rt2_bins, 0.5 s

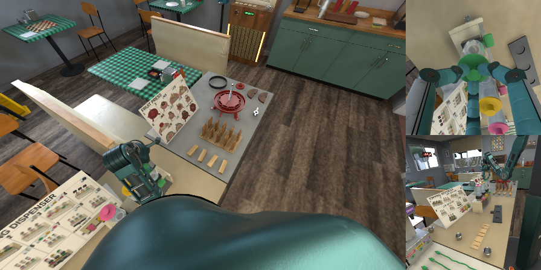R 448 77 299, 2 -1 -100, -96 29 -2, 16, tips 0 -16 152, 14 8 152, -15 8 152. Base. Head -25 55. Camera 96 -31 923, 52 -24 -82, -42 -91 0

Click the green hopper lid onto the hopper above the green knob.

0 128 129 128 128 128 128 253 128 128 128 128 128 128 128 128 128 128 128 128 128 128
